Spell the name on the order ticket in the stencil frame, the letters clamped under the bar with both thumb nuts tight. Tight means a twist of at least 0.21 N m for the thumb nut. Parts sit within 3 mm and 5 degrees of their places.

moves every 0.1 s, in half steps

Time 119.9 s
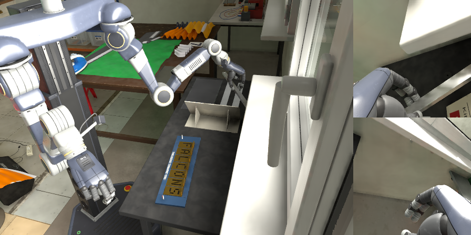C535 R435651378503600497569496428020t515529624i523565625m507565625r490540566l478539560e380662429 L554668543500600497401499486013t515468624i523440626m507440626r490457556l478458551e469655517

L426474436500504500500
L430482430500508500500
L432488428500510500500
L434494426500510500500
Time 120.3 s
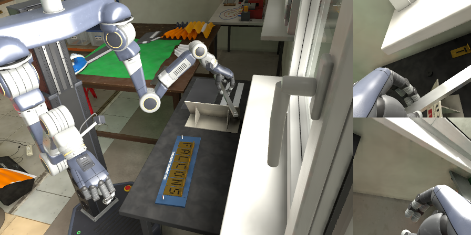C535 R435651378503600497569496428020t515529624i523565625m507565625r490540566l478539560e380662429 L538664528501600498400501490013t515468624i523440626m507440626r490457556l478458551e455660515

L434494426500510500500
L436498426500512500500
L437502422500512500500
L439504420500512500500
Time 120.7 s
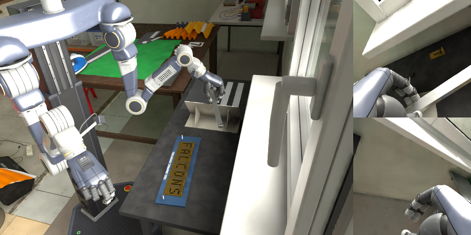C535 R434651378503600497569496428020t515529624i523565625m507565625r490540566l478539560e380662429 L525665511502600498400502498013t515468624i523440626m507440626r490457556l478458551e440663518

L441504422500512500500
L444502424500512500500
L442502424500512500500
L439502422500510500500
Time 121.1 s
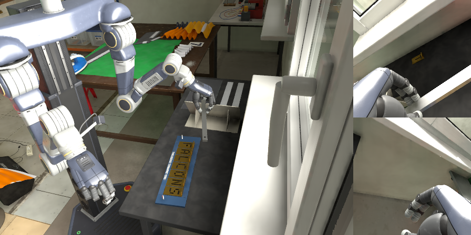C535 R434651378503600497569496428020t515529624i523565625m507565625r490540566l478539560e380662429 L512666494502600499400502507013t515468624i523440626m507440626r490457556l478458551e431663523

L437504420498510500500
L440512426498510502500
L440526436500508502500
L440544446500508502500
